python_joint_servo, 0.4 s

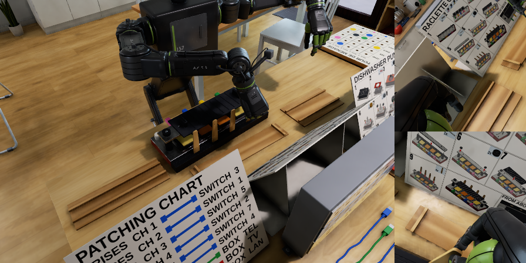R joints 102 17 -96 79 97 -71 64, 520 28 136, -41 24 -88, 91 11 -40, 0, tips 16 38 124, 17 53 126, 7 45 63, -10 43 56, -22 42 51. L joints 82 83 -54 115 93 -80 13, 415 352 224, 0 0 -100, -94 34 0, 23, tips 15 -20 124, 15 -74 125, 6 -44 74, -10 -40 66, -21 -39 59. Torso joints 404. Base. Camera 1064 -454 767, -63 30 -71, 47 88 -5
right.servo_j([1.772, 0.296, -1.669, 1.371, 1.696, -1.233, 1.111])
right.gripper.move(0.000)
right.move_thumb(0.016, 0.038, 0.124)
right.move_index(0.017, 0.053, 0.126)
right.move_middle(0.007, 0.045, 0.063)
right.move_ring(-0.010, 0.043, 0.056)
right.move_little(-0.022, 0.042, 0.051)
left.servo_j([1.440, 1.457, -0.938, 2.016, 1.629, -1.396, 0.228])
left.gripper.move(0.023)
left.move_thumb(0.015, -0.020, 0.124)
left.move_index(0.015, -0.074, 0.125)
left.move_middle(0.006, -0.044, 0.074)
left.move_ring(-0.010, -0.040, 0.066)
left.move_little(-0.021, -0.039, 0.059)
torso.move(0.404)
base.move(0.000, 0.000, 0.000)

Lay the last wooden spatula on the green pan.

right.servo_j([1.839, 0.428, -1.724, 1.725, 1.436, -1.091, 1.381])
right.move_thumb(0.018, 0.050, 0.120)
right.move_index(0.018, 0.042, 0.122)
right.move_middle(0.007, 0.044, 0.063)
right.move_ring(-0.010, 0.044, 0.056)
right.move_little(-0.021, 0.042, 0.051)
left.servo_j([1.440, 1.456, -0.938, 2.014, 1.630, -1.397, 0.227])
left.gripper.move(0.024)
left.move_index(0.015, -0.073, 0.125)
left.move_middle(0.006, -0.044, 0.073)
left.move_ring(-0.010, -0.040, 0.065)
